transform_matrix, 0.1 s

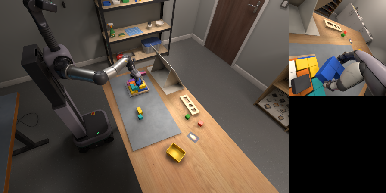R 558 -258 973, 0 0 -100, 47 -88 0, 54, tips 13 7 105, 20 73 105, 5 73 105, -9 36 46. Base. Camera 249 -1102 1820, 26 60 -76, 91 -41 -1
matrix: 0.881 0.474 0.001 0.558 0.474 -0.881 -0.001 -0.258 0.000 0.001 -1.000 0.973; gripper: 0.054; thumb: 0.013 0.007 0.105; index: 0.020 0.073 0.105; middle: 0.005 0.073 0.105; ring: -0.009 0.036 0.046
base: 0.000 0.000 0.000

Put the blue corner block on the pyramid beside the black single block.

matrix: 0.988 0.153 -0.001 0.576 0.153 -0.988 0.000 -0.234 -0.001 0.000 -1.000 0.974; gripper: 0.039; thumb: 0.015 0.035 0.099; index: 0.019 0.058 0.104; middle: 0.004 0.058 0.102
